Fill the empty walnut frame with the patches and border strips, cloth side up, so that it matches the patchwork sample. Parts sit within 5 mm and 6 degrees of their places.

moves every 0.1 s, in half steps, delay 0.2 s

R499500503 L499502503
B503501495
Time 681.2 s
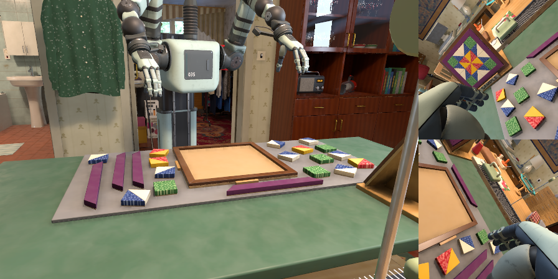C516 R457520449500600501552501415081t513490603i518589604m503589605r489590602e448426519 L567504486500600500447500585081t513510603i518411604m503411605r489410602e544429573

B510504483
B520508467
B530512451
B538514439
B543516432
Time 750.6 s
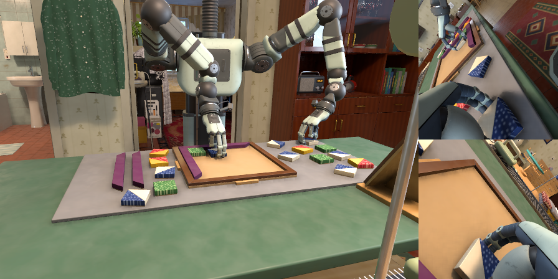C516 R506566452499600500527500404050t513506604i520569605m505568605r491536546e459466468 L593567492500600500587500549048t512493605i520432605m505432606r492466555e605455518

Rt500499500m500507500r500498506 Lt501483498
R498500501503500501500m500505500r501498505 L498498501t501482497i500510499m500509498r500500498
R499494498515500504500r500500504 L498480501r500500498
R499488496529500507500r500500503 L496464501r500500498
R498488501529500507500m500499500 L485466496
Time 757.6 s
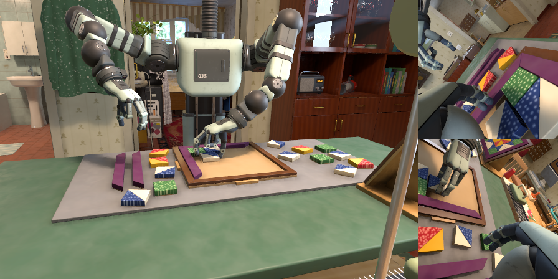C516 R450538425500600500586500450060t513503604i520575605m505575605r491534555e393468492 L500563441475597493594526524060t513497605i520425605m506424605r492467555e561471482

L466502504
L483502504
L495500503
L504498502
L512496504
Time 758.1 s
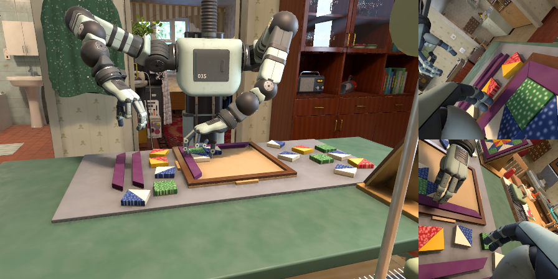C516 R449538425500600500586500450060t513503604i520575605m505575605r491534555e393468492 L493563441474596493593527524060t512498604i520425605m506425605r492467555e557472481

R510504508 L513488505501500494500t501498500
R528506517 L508478504503500486500t500499500
R557510531 L512480507504500481500
R586516545 L527490511505500482500
R608520555500502500500 L558498518506500484500
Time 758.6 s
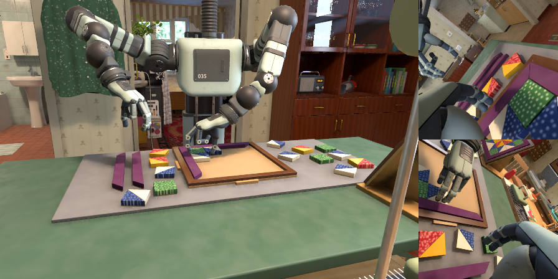C516 R455540428500600500586500450060t513503604i520575605m505575605r491534555e394468492 L495560442482598495595519524059t513496605i520425605m506425605r492467555e555465483

R613520556 L592502525505498482500
R613520559 L611502531505498482500
R610522558499502498500e561490454 L613502534504498485500
R607522558e571492452 L612502533504498488500
R607522558500502500500e587490450 L612502533
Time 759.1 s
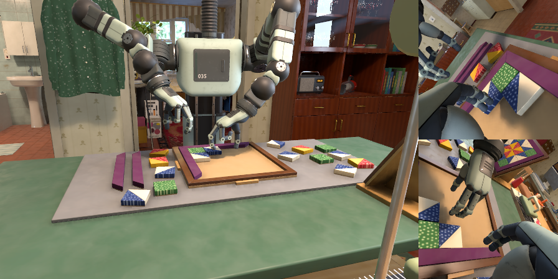C516 R483545443500600500586500448060t513503604i520575605m505575605r491534555e406464482 L519559448497600499596503526059t513496605i520425605m506425605r492467555e562456488

R610520558500502500500e599490454 L613502532
R613520559 L616502535500498500500
R611522560 L617502534
R608522559499502498500 L615502533
R607520558 L612502533500498500500
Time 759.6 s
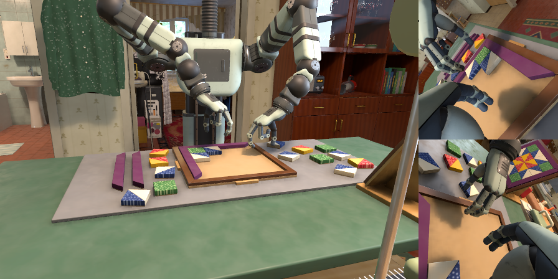C516 R511551457499600500585501447060t513503604i520575605m505575605r491534555e433462471 L549559457500600500596500528059t513496605i520425605m506425605r492467555e578453495

R607520558502502499500e626512496 L612502533
R608522559e623518506 L613502532502498499500
R605522559500502500500e621520517 L613502532
R604520557e616522528 L612502533500498500500
R604520557499502498500 L612502533
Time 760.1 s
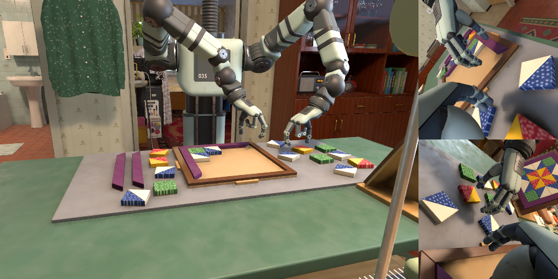C516 R540556472499600500584501446060t513503604i520575605m505575605r491534555e467464471 L579560465500600500596500529059t513496605i520425605m506425605r492467555e593455504

R587518550 L592502529
R559514537e556526522 L564502519501498497500
R530508519e526524506 L533500509
R507504507 L509500503
L498500501500500500500
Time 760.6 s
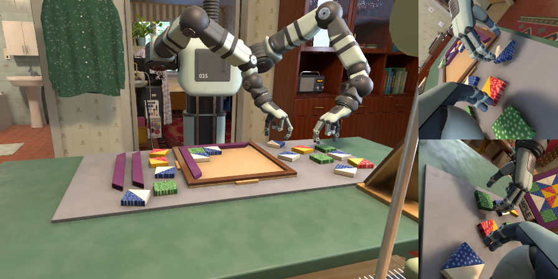C516 R560560483500600500583500445060t513503604i520575605m505575605r491534555e487471478 L601560471500600500595500531059t513496605i520425605m506425605r492467555e602458510

R498500501500500500500
hold
hold
hold
R496502501
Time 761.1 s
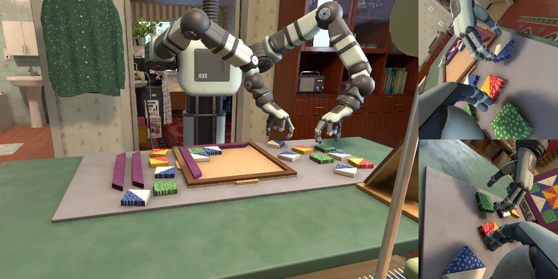C516 R560560483500600500583500445060t513503604i520575605m505575605r491534555e487472478 L601560471500600500595500531059t513496605i520425605m506425605r492467555e603459511

R493502500 L493500500
R493500500 L493500500
hold
hold
R498504501
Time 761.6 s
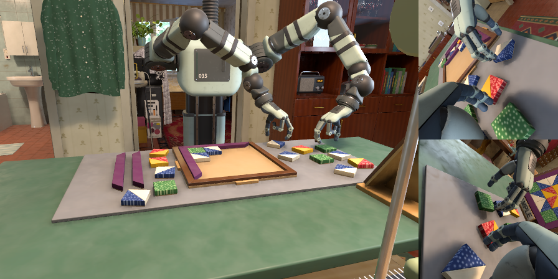C516 R559560483500600500583500445060t513503604i520575605m505575605r491534555e487471477 L600560471500600500595500531059t513496605i520425605m506425605r492467555e602458510

R497512502
R495522503e497526488
R497532502e492542481
R497534499e492548481
R497526499e494536487
R497516502e494524492
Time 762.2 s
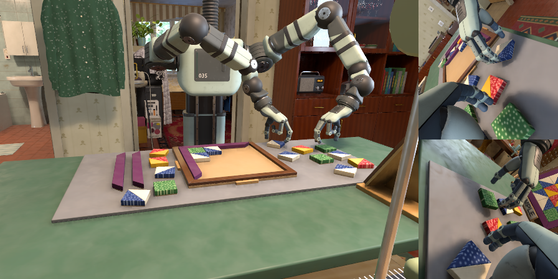C516 R559565483500600500584500445060t513503604i520575605m505575605r491534555e486479474 L600560471500600500595500531059t513496605i520425605m506425605r492467555e603458510

R498508504
hold
hold
hold
Rt500504500i500497500m500497500
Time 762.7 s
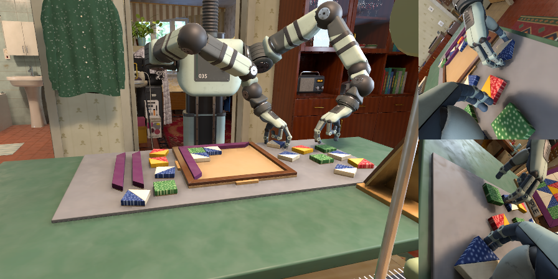C516 R559568483500600500583500445060t513503604i520575605m505575605r491534555e486482473 L600560471500600500595500531059t513496605i520425605m506425605r492467555e602458510

Rt500507500i500493500m500493500
Rt500510500i500490500m500490500
Rt500502500i500499500m500499500
Rt500508500i500498500m500498500r500500499
Rt501514499i500495500m500495499r500500497
Rt501518498i499492499m500492498
Rt501515498m500491498
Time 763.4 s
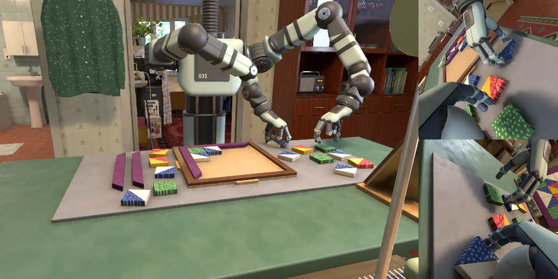C516 R559568483500600500583500445047t513510605i520570605m505570606r491534555e486482473 L600560471500600500595500531059t513496605i520425605m506425605r492467555e602458510

R498490501t501517497i499490499m499490498r500500498
R498470501r500500498
R491462497500502500500r500500498
R478470489500508500500r500500498
R456482474500520500500
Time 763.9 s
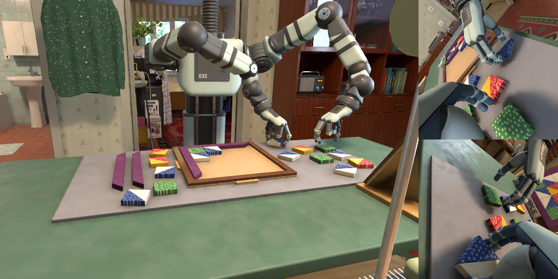C516 R559564483500600500583500445045t513511605i519569605m505569605r491534551e484479474 L600560471500600500595500531059t513496605i520425605m506425605r492467555e602458510

R433490459500532500500m500491498r500501498
R419496449500540500500
R415500447500542500500e456492482
R413502448501542502500e454494483
R412502446501542502500t500518497r500501499e457492486
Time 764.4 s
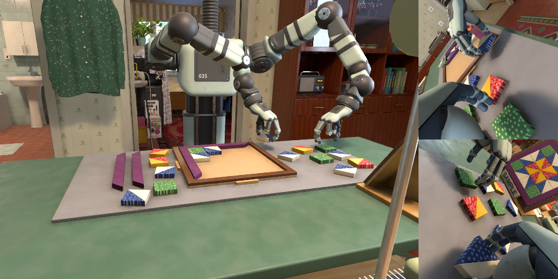C516 R544560473500600500567500426045t513511605i519568605m505569605r491535548e475475470 L600560471500600500595500531059t513496605i520425605m506425605r492467555e602458510

R414502445500542500500e456490489
R415500447500540500500e457490490
R426502456498534501500e463494492
R446500467498526501500e476490497
R469502483500516500500e488490501
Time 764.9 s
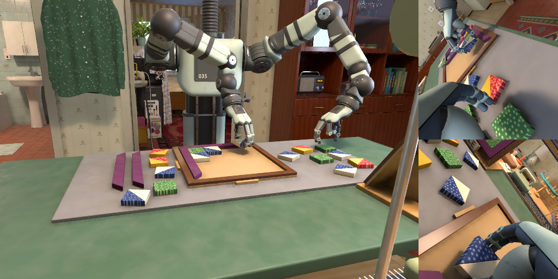C516 R522560458500600500535500406045t512511604i519568605m505569605r491536547e463473467 L600560471500600500595500531059t513496605i520425605m506425605r492467555e603458510

R487500495e497490502
hold
hold
hold
hold
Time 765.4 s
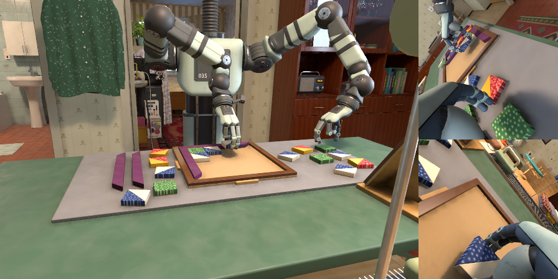C516 R517560455500600500526500403045t512511604i519568605m505569605r491536547e462471467 L600560471500600500595500531059t513496605i520425605m506425605r492467555e603458510

R498510504 L497510502500498500500
R496520508498498501500 L495522503
R496528505 L496532505500498500500
R497528502 L498532504
R497522502 L498524501
R499514503 L497514499
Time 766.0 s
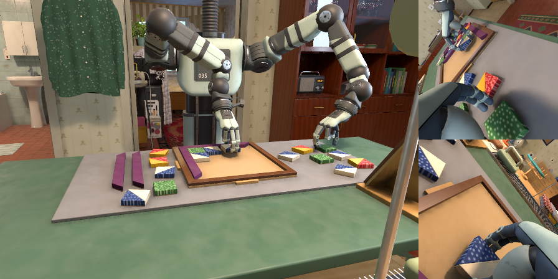C516 R516564455500600500527500404045t512511604i519568605m505569605r491536547e464474466 L600565471500600500595500532059t513496605i520425605m506425605r492467555e604462509

R499508503 L498506501
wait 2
L497502502
Rt501513498i500493499m500493499 Lt500498500i500502500m500502500
Rt500505500i500498500m500498500 Lt500495500i500505500m500505500
Rt500499500i500501500m500501500 L498500501t500492500i500509500m500508500
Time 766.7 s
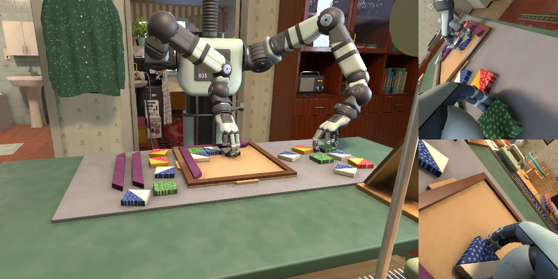C516 R517566455500600499527500404045t512511604i519568605m505569605r491536547e464475466 L600567471500600500595500532058t513496605i520425605m506425605r492467555e604464508

R497504502 Lt500490500i500505500m500505500
Ri500501500m500501500 Lt500496500i500505500m500505500
Rt500499500i500501500m500501500 Li500502500m500502500
Rt500497500i500503500m500503500 Lt501491499i499505500m500505499r500499499
Rt500493500i500506500m500507500r500499502 Lt501483498i499507499m499507498r500500497
Rt500492500i500504500m500507500r500499504 Lt501482498i499508499m499508498
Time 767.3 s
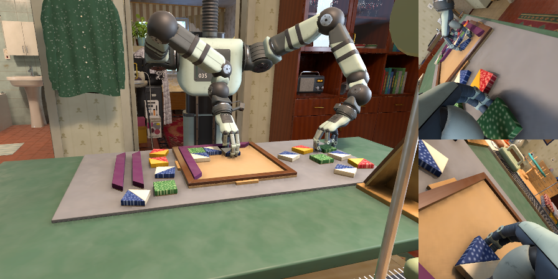C516 R516566455500600499527499404049t512509604i520571605m505571605r491536547e464475466 L600567471500600500595500532047t513491605i520432605m506432605r492466555e604464508

Rt501492500m500507500r500498505 Lt501482497i499510499m500509498r500500498
R498502501503500501500r500499505 L498496501t501482497r500500498
R501494497515500504500r500500504 L498480501r500500498
R502486496529500507500t500501500r500500503 L496464501r500500498
R503486501531500506500t500503500m501500501 L488466493502494499500
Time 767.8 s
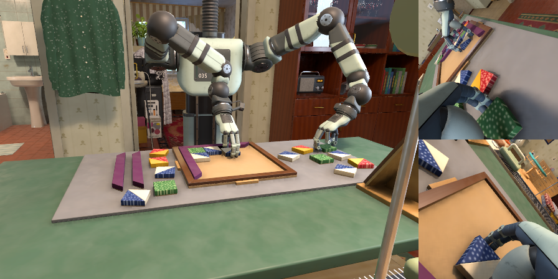C516 R517566455498600504527504404064t513500604i520575605m505578605r491534554e463475466 L600566471500600500595500532045t513490604i520432605m506432605r492466551e604462509

R500492510523500506500m500497500 L478478486502486499500r500500498
R491496523512500504500m500496500 L462488473500476500500e492482506
R484498533 L450492462498468501500
R480500531 L442496462500464500500r500499499
R481502522 L439498464499462498500
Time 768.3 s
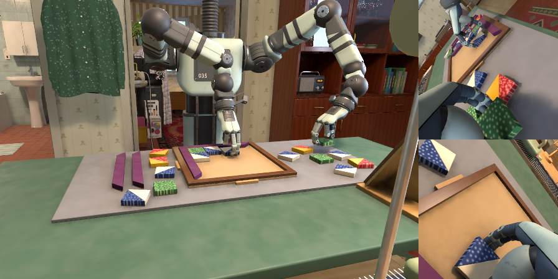C516 R515563460494598521526522406060t513503604i520575605m505576605r491534555e459473466 L593560465500600500588500547045t513490604i520432605m506432605r492466549e601456510

R489502512 L439500467499462498500
L439500471500462500500
R501500497i500498500 L439500474500462500500i500510499r500499499
R503496491m500498500e493504497 L438500477498462501500
R502484492493500497500 L437500482497462499500
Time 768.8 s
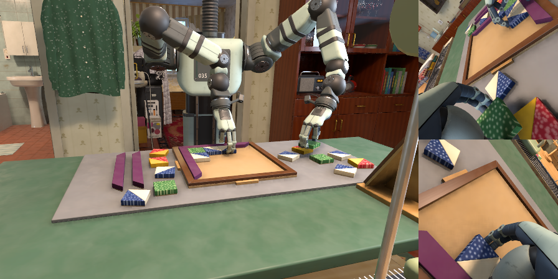C516 R514563462494598521526521406061t513503604i520576605m505576605r491534555e459472466 L577560456500600501567500574045t513490604i520432605m506432605r492465548e594452507

R495476496487500495500 L438500487500462500500
R481480494485500496500 L437500490500462500500
R462494487485500496500 L437500492500462500500
R435502472486498497500 L435500496500462500500
R410504457486498497500 L434500499500462500500
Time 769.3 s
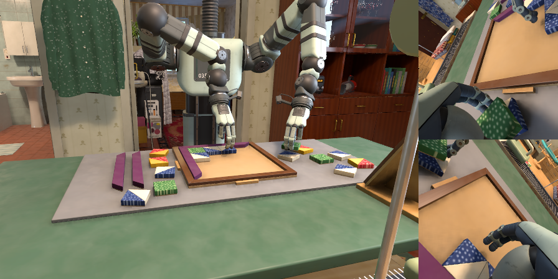C516 R511559459497599511527511404059t513503604i520575605m505575605r491534555e455470466 L561560452500600500537500593045t513490604i521432605m506432605r492464547e582448501

R399502451486498497500e377512501 L432500503499462498500
R397502452488496496500 L432500507499462498500
R397502452492496498500 L433502512500462500500
R399502451 L435502515500460500500
R401502451 L435502518500460500500e400504503
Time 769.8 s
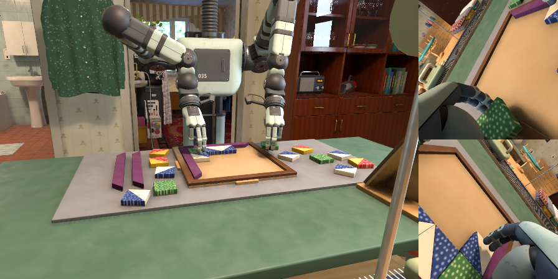C516 R486559446500600500530501405059t513503604i520575605m505575605r491534555e424473468 L544560453500600500504500600045t513490604i521432605m506432605r492464547e555445496

R405502453500498500500 L437502521500462500500e431510501
R425502464 L452500515498470501500e458510499
R453500477 L469500511498480501500e473508499
R480500489498498501500 L488502508501490502500
hold
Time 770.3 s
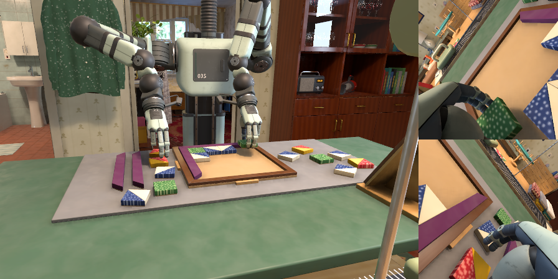C516 R465559435500600500531500405059t513503604i520575605m505575605r491534555e401478480 L530559457500600500475501597045t513490604i521433605m506432605r492464547e538447496

hold
hold
hold
hold
R502500503 L502502503
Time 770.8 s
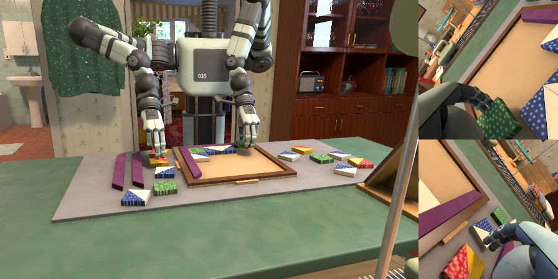C516 R464559435500600500531500405059t513503604i520575605m505575605r491534555e400478480 L529560457500600500474500597045t513490604i521433605m506432605r492464547e537447496

R505500504 L505502504
hold
hold
hold
R499514503 L499510506499498498500
R498526504500498500500 L497518507499496498500e497518485
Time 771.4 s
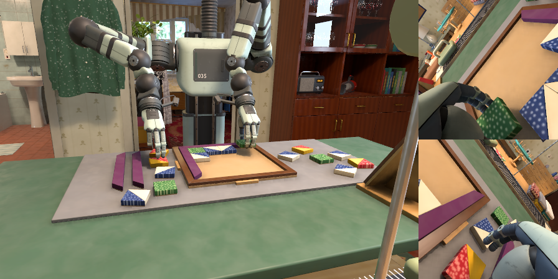C516 R465559435500600500531500405059t513503604i520575605m505575605r491534555e400478480 L530560457500600500474500597045t513490604i521433605m506432605r492464547e538447496

R498534504 L497526507e514528474
R501532502 L499528503e524530471
R503524501 L503522501e521526478
R501514502 L503514501e517516486
R501508504 L502508503e512508492
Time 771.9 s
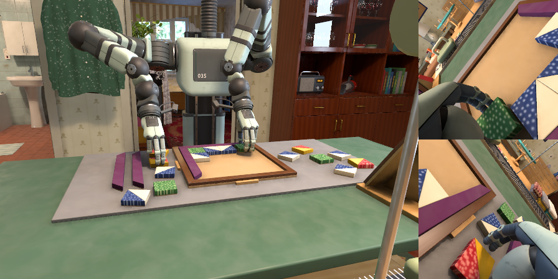C516 R464566435500600500532500405059t513503604i520575605m505575605r491534555e401482479 L529565458501600500472500596045t513490604i521433605m506432605r492464547e540454491

hold
hold
hold
Rt500502500i500497500m500498500 Lt501486498i499507499m499507499
Rt500505500i500494500m500495500 Lt500495500i500502500m500502500
Rt500509500m500492500 Lt500501500i500499500m500499500
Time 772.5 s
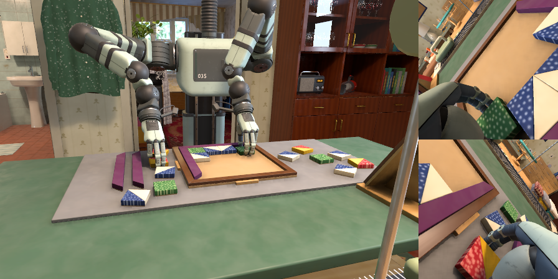C516 R464567435500600500532500405058t513503604i520574605m505575605r491534555e400482479 L529566458501600500472500596045t513490604i520432605m506432605r492464547e541455490

Rt500510500i500495500m500495500
Rt500504500i500495500m500495500 Li500499500m500499500
Rt499500500i500499500m500499500 Lt500501500i500499500m500499500
Rt500507499i500497500m500496499r500500499 Lt500503500i500497500m500497500
Rt501515499i499494500m500494499r500500497 Lt500506500i500494500m500494500r500501502
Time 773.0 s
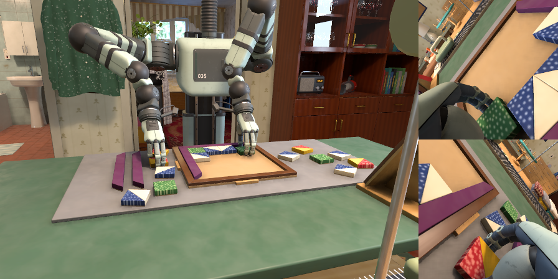C516 R464567435500600500532500405048t513508605i520568605m505569605r491534555e400482479 L529566458501600500472500596049t513492604i521430605m506430605r492464547e541455490

Rt501519497i499492499m500492498 Lt500505500m500495500r500501504
Lt500502500r500502505
R501498502t501518497i500490499m500490498r500500498 L501500502501500502500i499499500m499499500r500501505
R501480502r500500498 L504494499515498504500r500500504
R503462501r500500498 L508488497529498507500r500500503
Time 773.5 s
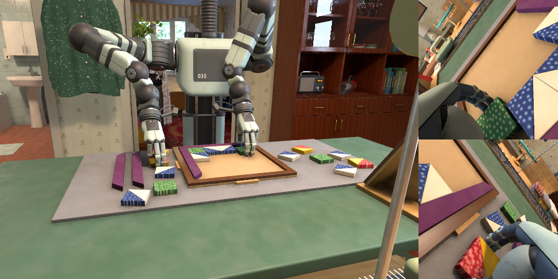C516 R464567435500600500532500405045t513511604i520568605m506568605r491534552e400482479 L529566458500600500472500596059t512497604i520425605m506425605r492466552e541455490

R504464502r500500498 L506486501530500509500
R504478502 L502492511523502509500
R501488502i499491499r500501498 L491498523
R498494501 L484500530504500502500
R499496503 L483500531
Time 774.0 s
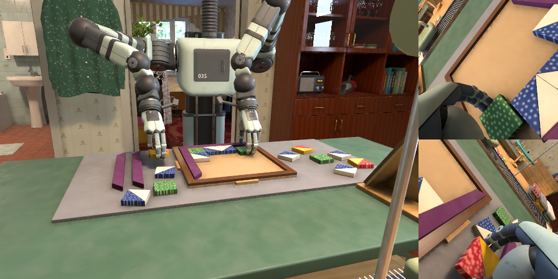C516 R465560435500600500532500405045t513511604i520568605m506568605r491534549e400478481 L529563460494598521473479594059t512496604i520425605m505425605r492466555e552451491

R502498503r500501499 L489500522
R511500502 L495502513
R521502503 L499502506500500500500
R536502507500502500500e530498477 L502500496i500502500
R549500508 L506496491
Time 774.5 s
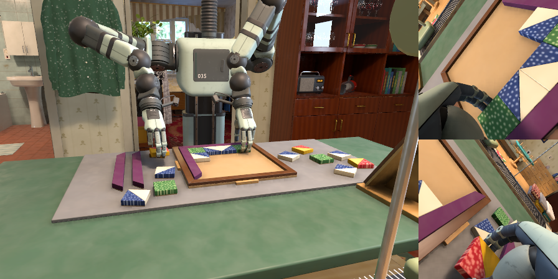C516 R466559435500600500532500405045t513511604i520568605m506568605r491535548e402477479 L527563464494598521473478594060t512496604i520423605m505423605r492466555e549450492

R556500508500502500500 L504484492493500497500
R556500508500502500500 L504476499485500496500
R554500509500502500500 L515482504483498497500
R554500509500502500500 L535494505485494496500
R556500508500502500500 L567502505487488495500
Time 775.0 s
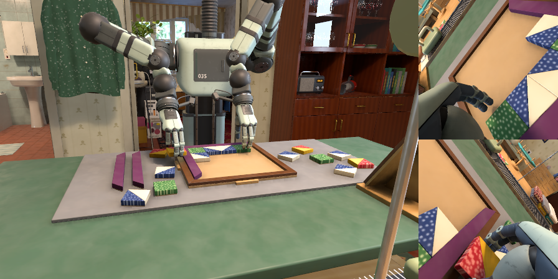C516 R479559437500600500530500405045t513511604i520568605m506568605r491535548e415475471 L528559463497599513472486595059t512496604i520425605m505425605r492466555e548447494

R559500508500502500500 L593504505487484495500
R556502508500504500500e560500481 L604502507488482496500
R554502509t502518497r500501499e559502484 L606502510488482496500
R554500509e561500487 L604502511491482497500
R554500509500502500500e558500489 L602504511496484498500
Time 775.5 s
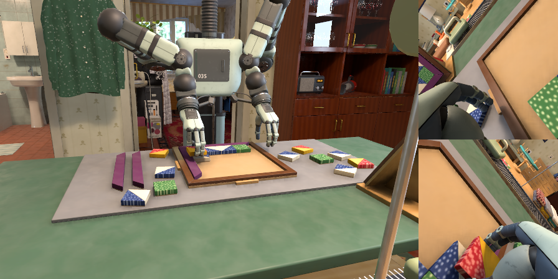C516 R494559438500600500528500404045t513511604i520568605m506568605r491536547e432474466 L551559464500600502459498591059t512496604i520425605m505425605r492466555e557447495

R554502509 L604504511500484500500
R552502508500502500500 L601502513500484500500
R541500506 L577502513500486500500
R525500505 L548500511500490500500
R509502503 L523500506
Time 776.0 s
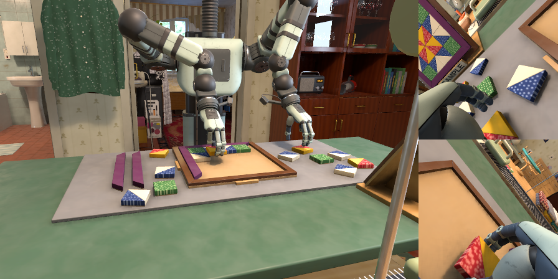C516 R507559440500600500527500404045t514511604i520568605m506568605r491536547e446474464 L577560467500600500446500584059t512496604i520425605m505425605r492466555e579447500

hold
hold
hold
hold
hold
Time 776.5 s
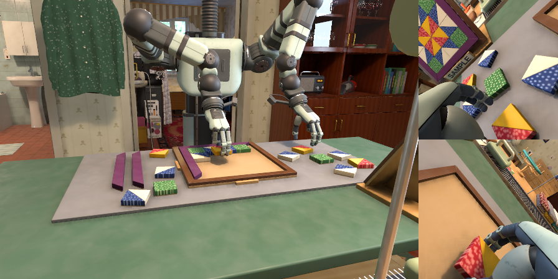C516 R509560440500600500527500404045t514511604i520568605m506568605r491536547e448474464 L580560467500600500444500583059t512496604i520425605m505425605r492466555e582447502

hold
R496502501 L496500501
hold
hold
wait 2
R495508503 L499514503499500498500
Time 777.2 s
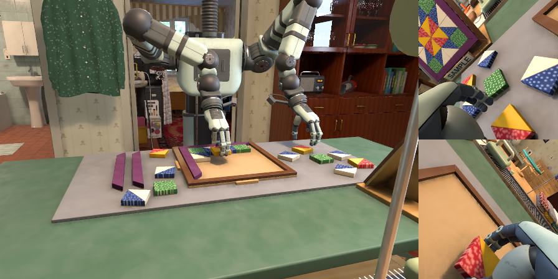C516 R508560440500600500527500404045t514511604i520568605m506568605r491536547e447474464 L579560467500600500444500583059t512496604i520425605m505425605r492466555e581447502

R493518505497498499500 L498524504
R493526505 L498532504
R497528502 L499532503500498500500
R498522501500500500500 L499526503
R499516503 L499516503
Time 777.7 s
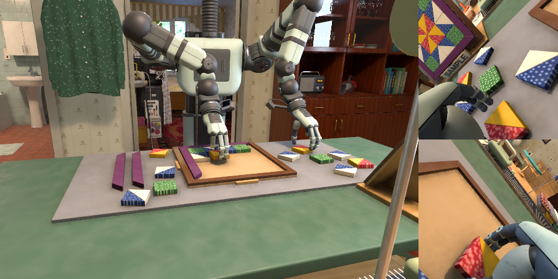C516 R507564440500600499527499404045t514511604i520568605m506568605r491536547e447477463 L579565467500600500444500583059t512496604i520425605m505425605r492466555e580452497

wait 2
L498502501
hold
Rt500514498i499493499m499493499 Lt500498500i500502500m500502500
Rt500505500i500498500m500498500 Lt500495500i500505500m500505500
Rt500499500i500501500m500501500 Lt500491500i500508500m500508500
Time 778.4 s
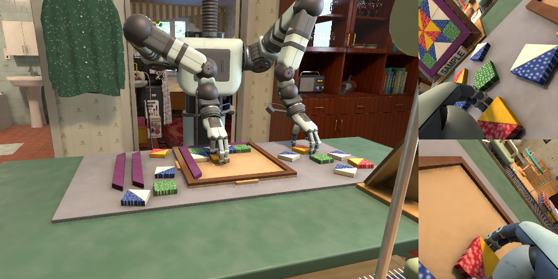C516 R507566440500600500527500404045t514510604i520568605m506568605r491536547e448478463 L579567467500600500444500583058t512496604i520426605m505425605r492466555e580454496

Lt500490500i500505500
Ri500501500m500501500 Lt500496500i500505500m500505500
Rt500499500i500501500m500501500 Li500502500m500501500
Rt500497500i500503500m500503500 Lt501491499i500505500m500504499r500500499
Rt500494500i500506500m500507500r500499502 Lt501483498i500507499m500507498r500500497
Rt499493500i500505500m500508500r500498505 Lt501482497i499508499m500508498
Rt499495500m500507500r500498505 Lt501482497i499510499m500509498
